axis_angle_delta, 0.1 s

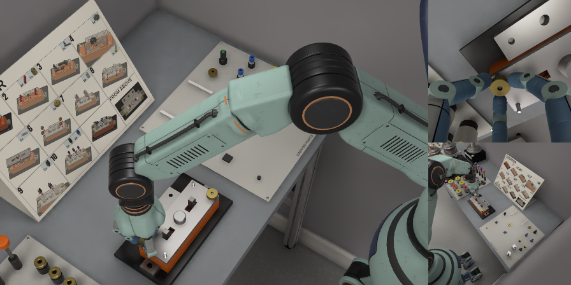R 458 338 75, 0 0 -100, -89 -45 0, 23, tips 0 -19 147, 17 10 147, -17 10 147. Base. Camera 47 704 1153, 32 -49 -81, -83 -56 0

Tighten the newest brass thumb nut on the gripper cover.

position: 0.0 0.0 0.0; rotation: 0.21 -0.17 -0.96 0.2; gripper: 0.6; thumb: 0.0 0.6 -0.2; index: -0.8 -0.4 -0.3; middle: 0.7 -0.4 -0.3
